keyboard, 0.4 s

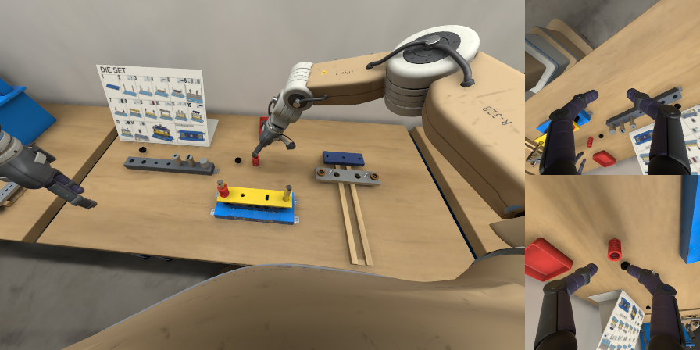R -6 495 443, -31 93 21, -57 0 -82, 44, tips 0 -31 146, 0 30 147. L -410 362 181, 2 100 1, -81 1 59, 42, tips 0 29 146, 0 -29 147. Base. Head -9 56. Camera 597, 0 83 55, 100 0 0

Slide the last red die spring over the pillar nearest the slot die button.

R> a16 f22 w7 j1 L> a24 f1 s7
